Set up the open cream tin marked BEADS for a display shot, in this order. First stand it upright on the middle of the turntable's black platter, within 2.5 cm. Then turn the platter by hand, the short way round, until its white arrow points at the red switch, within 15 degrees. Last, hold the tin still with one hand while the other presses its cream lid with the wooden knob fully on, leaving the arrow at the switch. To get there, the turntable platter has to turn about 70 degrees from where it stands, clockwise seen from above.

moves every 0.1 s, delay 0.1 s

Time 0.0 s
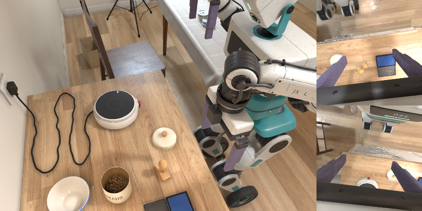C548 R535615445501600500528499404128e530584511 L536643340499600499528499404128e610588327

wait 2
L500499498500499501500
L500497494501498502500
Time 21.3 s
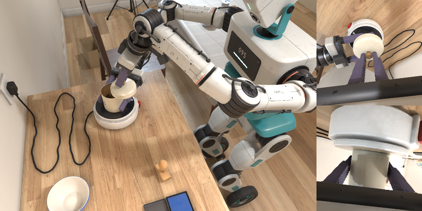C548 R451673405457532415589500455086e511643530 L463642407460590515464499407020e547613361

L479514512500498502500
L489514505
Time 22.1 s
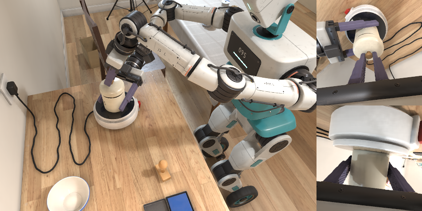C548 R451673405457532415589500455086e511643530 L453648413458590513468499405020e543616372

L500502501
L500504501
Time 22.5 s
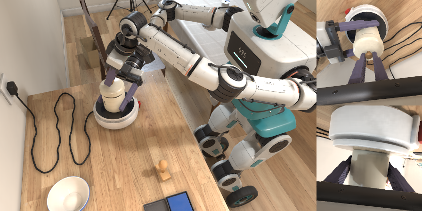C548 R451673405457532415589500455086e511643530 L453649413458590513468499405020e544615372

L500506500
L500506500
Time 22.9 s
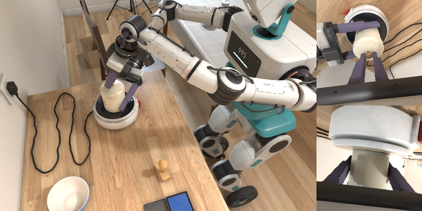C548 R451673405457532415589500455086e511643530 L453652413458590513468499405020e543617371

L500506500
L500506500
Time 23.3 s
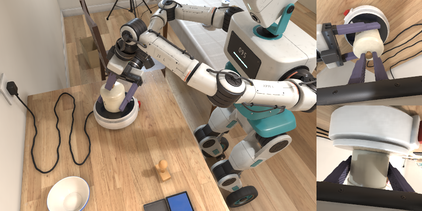C548 R451673405457532415589500455086e511643530 L453654413458590513468499405020e543618370

L499500500
hold
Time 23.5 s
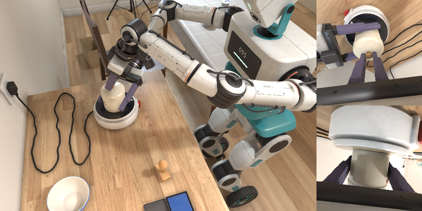C548 R451673405457532415589500455086e511643530 L453654413457589513468499405020e543618369

hold
hold
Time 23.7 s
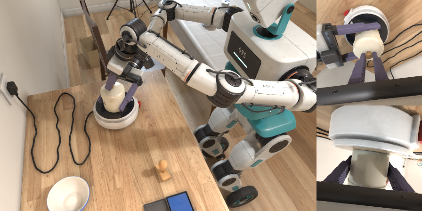C548 R451673405457532415589499455086e510643530 L453654413458590513468499405020e543618370

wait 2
L499503500
L499506500
hold
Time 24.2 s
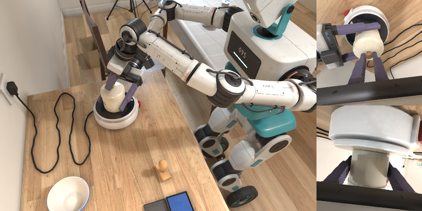C548 R451673405457532415589500455086e511643530 L453654413458590513468499405020e543618370

L499507500
hold
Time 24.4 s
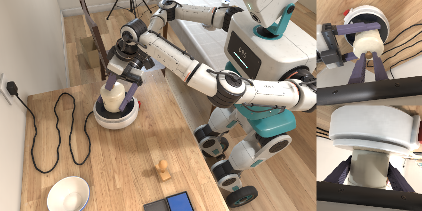C548 R451673405457532415589500455086e510643530 L453654413458590513468499405020e543618370

hold
L499500500500500500500
hold
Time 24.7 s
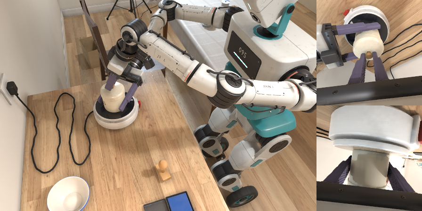C548 R451673405457532415589500455086e510643530 L453654413458590514468499405020e543618370

hold
hold
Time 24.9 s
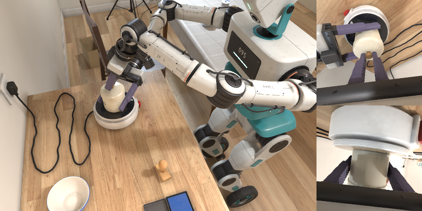C548 R451673405457532415589500455086e510643530 L453654413458590514468499405020e543618370

L500500500
hold
hold
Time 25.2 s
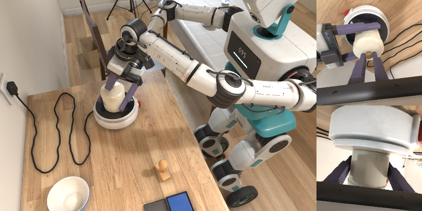C548 R451673405457532415589500455086e510643530 L453654413458590513468499405020e543618370

hold
L500500500500500500531
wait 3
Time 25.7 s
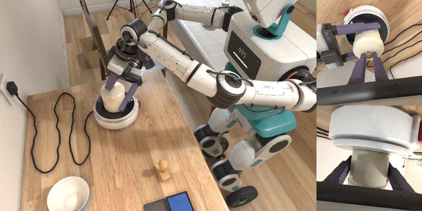C548 R451673405457532415589500455086e511643530 L453654413458590513468499405020e543618369

hold
hold
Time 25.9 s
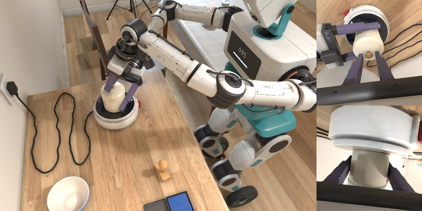C548 R451673405457532415589500455086e511643530 L453654413458590513468499405034e543618369

R499500500500500500536
hold
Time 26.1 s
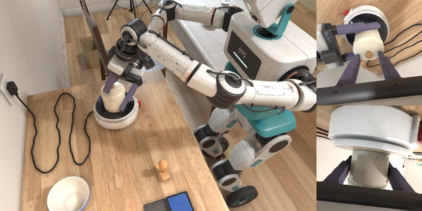C548 R451673405457532415589500455086e511643530 L453654413458590513468499405051e543618369

hold
hold
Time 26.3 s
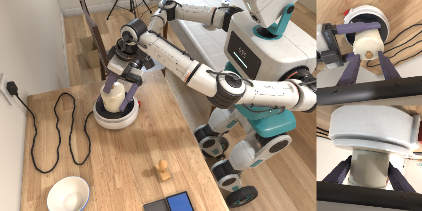C548 R451673405457532415589500455100e510643530 L453654413458590513468499405051e543618369

hold
hold
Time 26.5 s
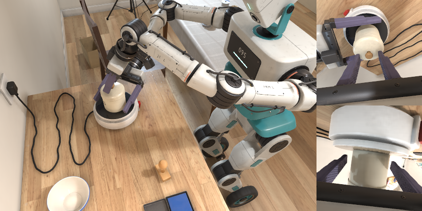C548 R451673405457532415589500455122e510642530 L453654413458590513468499405051e543618369

R502500503 L500498500
R508497516 L500490500
R513494530 L504481499
